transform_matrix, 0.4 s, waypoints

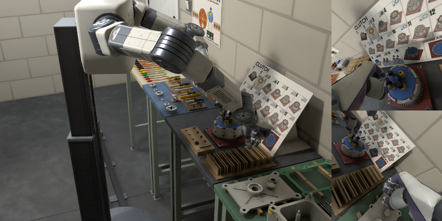R 566 -297 1022, 0 0 -100, 71 70 0, 10, tips 15 34 124, 23 59 125, 6 59 126, -10 40 66, -21 39 59. L 507 27 976, -1 -1 -100, -64 -77 1, 0, tips 15 -37 124, 16 -60 125, 7 -44 73, -10 -40 65, -21 -39 59. Base. Camera 290 -1412 1746, -2 89 -46, 100 1 -2
right matrix: -0.699 0.715 -0.001 0.566 0.715 0.699 0.000 -0.297 0.001 0.000 -1.000 1.022; gripper: 0.010; thumb: 0.015 0.034 0.124; index: 0.023 0.059 0.125; middle: 0.006 0.059 0.126; ring: -0.010 0.040 0.066; little: -0.021 0.039 0.059
left matrix: 0.766 -0.643 -0.011 0.507 -0.643 -0.766 -0.009 0.027 -0.002 0.014 -1.000 0.976; gripper: 0.000; thumb: 0.015 -0.037 0.124; index: 0.016 -0.060 0.125; middle: 0.007 -0.044 0.073; ring: -0.010 -0.040 0.065; little: -0.021 -0.039 0.059
base: 0.000 0.000 0.000

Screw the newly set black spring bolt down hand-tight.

right matrix: -0.699 0.715 -0.001 0.566 0.715 0.699 0.000 -0.297 0.000 -0.001 -1.000 1.022; thumb: 0.016 0.035 0.124
left matrix: 0.389 -0.921 -0.014 0.507 -0.921 -0.389 -0.011 0.027 0.004 0.017 -1.000 0.977; thumb: 0.019 -0.068 0.108; index: 0.023 -0.027 0.108; middle: 0.007 -0.044 0.069; ring: -0.010 -0.040 0.061; little: -0.020 -0.039 0.055
